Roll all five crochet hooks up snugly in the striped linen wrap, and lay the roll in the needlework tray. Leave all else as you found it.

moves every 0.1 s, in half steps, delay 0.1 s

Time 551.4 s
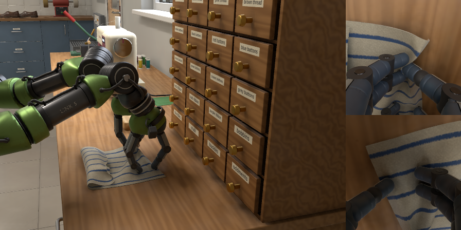C518 R486600469497600500405497470025t500480644i512522646m488521646e403564414 L474595491505600502595494530000t500507646i512498647m488498647e373564504

Rt500493502i500499500
Rt500499502i500496500m500496500
R494506497t500502501i500495500
R491506497t500503501i500495500m500495500
R487506496t500504500i500495500m500495500
R483506495t500504500i500495500m500496500
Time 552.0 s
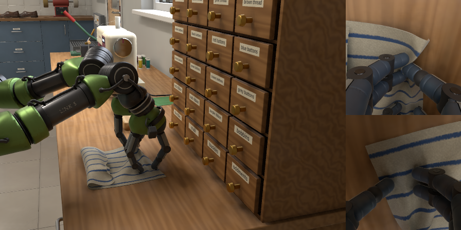C518 R486600469498600500405498470019t500481645i512517646m488517646e402564414 L474595491505600502595494530000t500507646i512498647m488498647e373564504

R483506495t500504500i500495500m500495500 L499498499
R484506493t500504500i500495500m500496500
R486506495i500496500m500496500
Rt500503500i500496500m500496500
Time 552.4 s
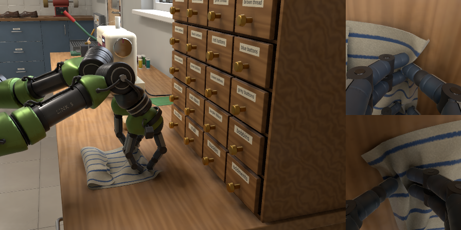C518 R484600468498600500405498470007t500487645i512511646m488512646e401564413 L474595491505600502595494530000t500507646i512498647m488498647e373564503

R491506497t500503501i500496501m500496501
Ri500496501m500496501
Rt500503501i500496500m500496500
R496504496t500504500i500495500m500495500
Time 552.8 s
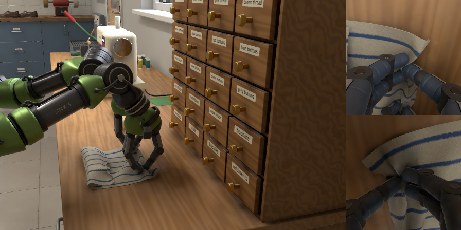C518 R483600468497600500405497470000t500490645i512506647m488508647e401564413 L474595491505600502595494530000t500507646i512498647m488498647e374563503

R494490492501500493500t500505500i500495500m500495500 L497494500
R490474482504500487500t500499500i500495500m500495500 L496488499
R485452475505500483500t500513494i500489495m500490495 L490478496501500496500
R482442469505500483500t500526485i500480488m500480489 L487472496503500494500
